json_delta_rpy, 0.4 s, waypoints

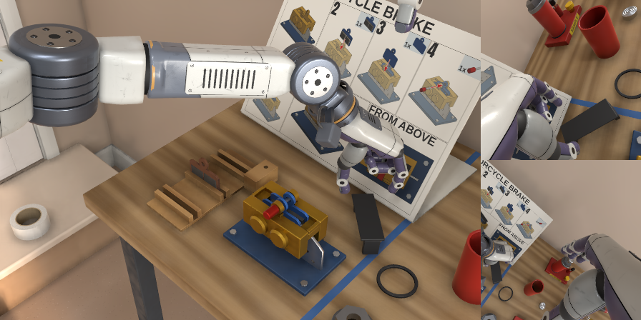R 622 -66 1319, 0 0 -100, 100 0 0, 96, tips 15 -12 123, 21 106 124, 4 106 125, -13 107 122, -28 104 102. L 733 27 945, 0 1 -100, -67 74 0, 38, tips 15 -10 124, 15 -83 126, 6 -43 74, -10 -40 66, -22 -39 59. Camera 131 -275 1554, 55 52 -65, 68 -74 -2

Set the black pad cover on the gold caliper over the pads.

{"right": {"position": {"x": 0.0, "y": 0.0, "z": -0.6}}, "left": {"position": {"x": -0.2, "y": -0.2, "z": 0.3}, "grip": 0.93, "thumb": {"thumb_x": -0.1, "thumb_y": 21.6, "thumb_z": -0.8}, "index": {"index_x": 7.3, "index_y": -21.7, "index_z": -0.8}, "middle": {"middle_x": -0.2, "middle_y": -49.9, "middle_z": 50.5}, "ring": {"ring_x": 0.0, "ring_y": 0.1, "ring_z": 0.0}, "little": {"little_x": 0.2, "little_y": 0.0, "little_z": 0.0}}}
